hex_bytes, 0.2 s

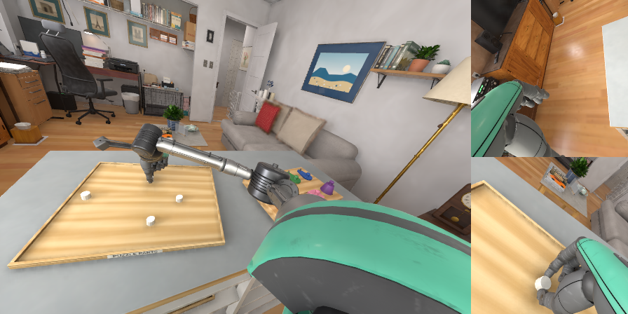R -223 387 455, 0 100 1, -29 -1 96, 8, tips 15 30 124, 15 63 125, 6 43 74, -10 40 66, -21 39 59. L -392 30 -84, 0 100 0, 81 0 -58, 96, tips 15 12 123, 21 -106 124, 4 -106 125, -13 -107 122, -28 -104 102. Base. Head -55 20. Camera 415, 10 47 87, 98 -21 0

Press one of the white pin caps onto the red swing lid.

7FE80A7BD800800800FFF8008337F58007CC7F48008007F38008007E68008007E6800800800800800800000800800800800800800800800800800800800800800800800800800800800
